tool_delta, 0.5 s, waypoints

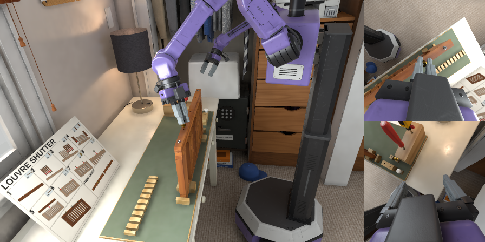R 108 544 1509, -50 81 -32, -43 10 90, 94. L -32 443 765, 23 91 -35, -83 0 -56, 12. Base. Camera 746, -4 50 86, 100 9 0

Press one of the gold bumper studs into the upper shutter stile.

R500500500 L497499507500500500489 B500500500
